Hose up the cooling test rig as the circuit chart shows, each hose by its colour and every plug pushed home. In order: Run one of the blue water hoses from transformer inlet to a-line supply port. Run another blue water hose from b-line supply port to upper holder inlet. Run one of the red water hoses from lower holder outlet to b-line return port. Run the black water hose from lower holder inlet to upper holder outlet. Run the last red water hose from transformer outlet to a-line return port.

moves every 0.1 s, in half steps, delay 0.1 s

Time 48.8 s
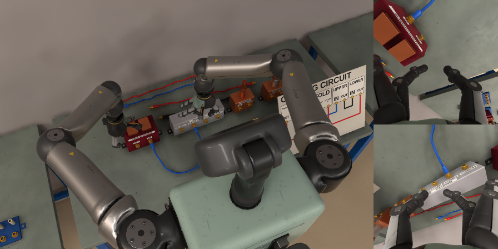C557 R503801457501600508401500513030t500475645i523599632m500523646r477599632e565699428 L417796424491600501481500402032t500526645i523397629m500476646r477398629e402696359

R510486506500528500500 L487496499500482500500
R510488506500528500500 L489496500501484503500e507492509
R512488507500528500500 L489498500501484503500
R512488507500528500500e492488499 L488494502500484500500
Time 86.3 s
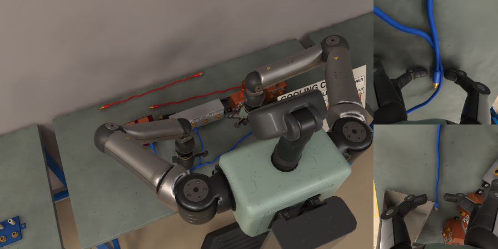C557 R551818448504600504427500569030t500475629i523603629m500522630r477603629e613716460 L481841409496600499515500401030t500525629i523397629m500477630r477398629e427729385

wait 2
L499496497
L496492499
L496490499
L497490497
hold
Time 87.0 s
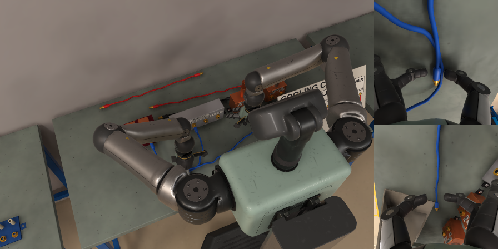C557 R551818448504600504427500569030t500475629i523603629m500522630r477603629e613715460 L480840409496600499515500401030t500525629i523397629m500477631r477398629e426728384

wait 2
Lt500497500m500504500
Lt500495500m500505500
Lm500505500
L501498498t500496500m500505500
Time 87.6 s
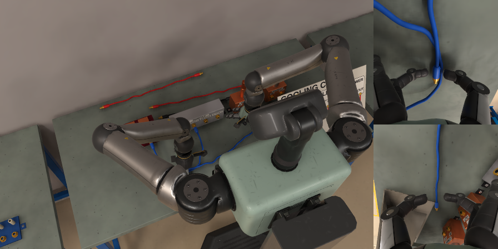C557 R551818448504600504427500569030t500475629i523603629m500522630r477603629e613715460 L480839409496600499515500401026t500523629i523397629m500479631r477398629e426728384

Lt500497500m500505500
Lt500497500m500505500
Lt500497500m500505500
Lt500496500m500505500
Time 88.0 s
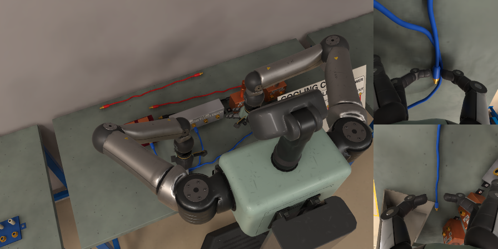C557 R551818448504600504427500569030t500475629i523603629m500522630r477603629e613715460 L480839409496600499515500401016t500519629i523397629m500485631r477398629e426728384

Lt500496500m500505500
Lt500496499m500505500
Lt500495499m500499500
Lt500498498i500501501m500504498
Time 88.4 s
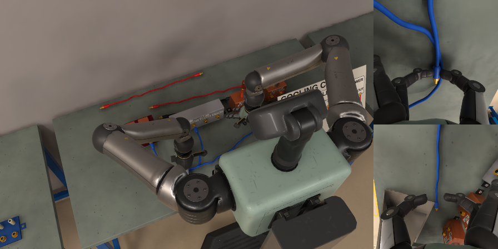C557 R551818448504600504427500569030t500475629i523603629m500522630r477603629e613715460 L480839409496600499515500401009t500516630i523397629m500489631r477398629e426728384

Lt500496497i500505504m500508495r500504504
Li500506505m500508496r500506505
Li500506505m500508496r500506505
Lt500496497i500506505m500509495r500506505
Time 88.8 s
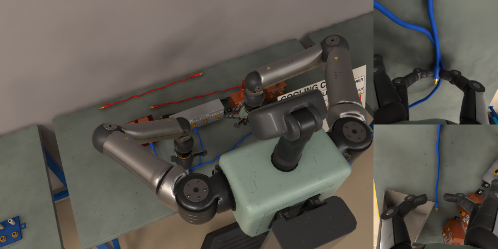C557 R551818448504600504427500569030t500475629i523603629m500522630r477603629e613716460 L480839409496600499515500401009t500515629i523400632m500489631r477400632e426728384

Lt500495497i500506505m500510495r500506505
Li500507505m500510494r500507505
Lt500494497i500506504m500511494r500504503
hold
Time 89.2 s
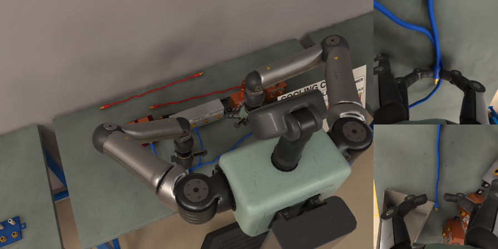C557 R551818448504600504427500569030t500475629i523603629m500522630r477603629e613716460 L480839409496600499515500401009t500515629i523407637m500489631r477407637e426728384

Lt500493496i500506504m500512493r500503502
Li500507504r500503502
hold
L501498498
L499496497i500507504r500502501
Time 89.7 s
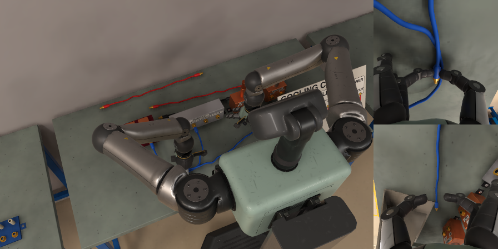C557 R551818448504600504427500569030t500475629i523603629m500522630r477603629e613715460 L480839409496600500515500401009t500515629i523411640m500489631r477411640e426728384

L499492497
L499486497
L499482497i500505502r500503502
L496480499
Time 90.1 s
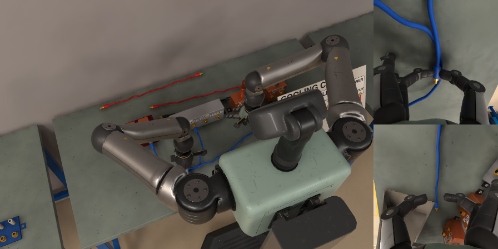C557 R551818448504600504427500569030t500475629i523603629m500522630r477603629e613716460 L480837409496600499515500401009t500515629i523417643m500489631r477413641e425727383

L493482497i500503501
L490486492i500503501r500501500
L484488487501498498500
L474490483
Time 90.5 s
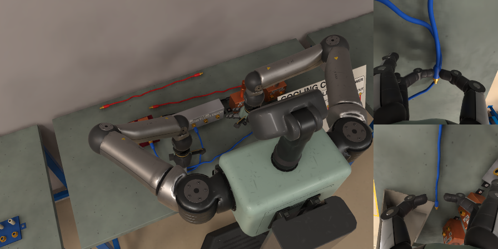C557 R551818448504600504427500569030t500475629i523603629m500522630r477603629e613715460 L478834408496600499515500401009t500515629i523420644m500489631r477416643e424725381

L469492479500496500500r500502501
L470494478r500504502
L470496478500496500500e481492467
L468498479500496500500
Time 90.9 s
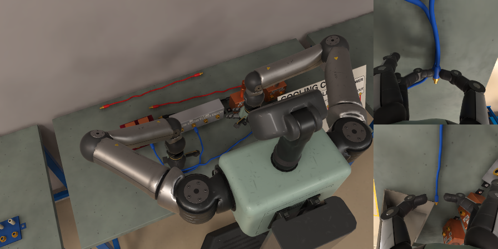C557 R551818448504600504427500569030t500475629i523603629m500522630r477603629e613715460 L472832404497600499518500402009t500515629i523422645m500489631r477417643e419724374

L469498479500496500500
L471496480500496500500r500502501
L473496481500496500500
L475500482500496500500
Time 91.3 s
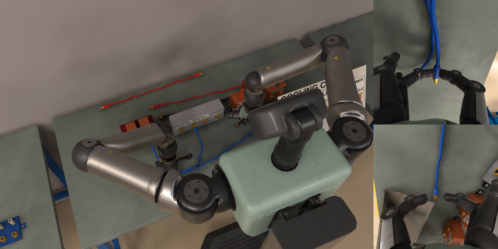C557 R551818448504600504427500569030t500475629i523603629m500522630r477603629e613715460 L465832400497600500521500402009t500515629i523422645m500489631r477419644e415722365

L475500482499496502500
L477500482499494502500
L477502482500494500500
L478502485r500503502
